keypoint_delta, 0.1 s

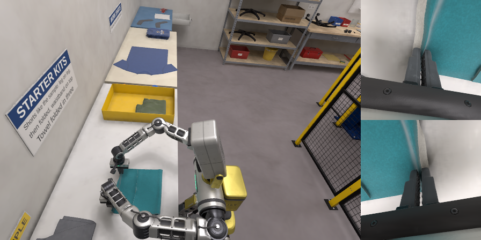R -264 1183 715, 0 100 0, -100 0 -2, 6. L -263 1183 495, -1 100 0, 100 1 2, 4. Base. Camera 2010, 7 68 73, 99 -11 0

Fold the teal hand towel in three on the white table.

R501501500510500500492500499 L501501501516500499488500498 B500500500
